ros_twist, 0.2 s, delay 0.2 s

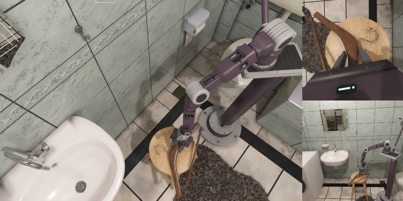R 440 258 499, 19 28 -94, 83 -55 1, 47. Camera 559 467 1658, 1 -41 -91, -100 5 -3

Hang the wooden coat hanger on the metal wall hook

twist: {linear: {x: 0.002, y: 0.002, z: 0.100}, angular: {x: 0.00, y: 0.00, z: 0.00}}
gripper: {position: 0.037}
